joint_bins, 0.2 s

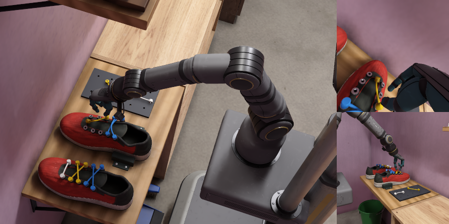R joints -31 22 -24 112 -5 15 24, 525 61 112, -6 2 -100, 99 -15 -6, 7, tips 12 26 104, 13 53 106, 5 37 62. Torso joints 458. Base. Camera 217 901 1515, 7 -54 -84, -95 -30 11

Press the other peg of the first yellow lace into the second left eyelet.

90 155 96 106 117 169 216 21 128 128 128 128 128 128 128 128 128 128 128 128 128
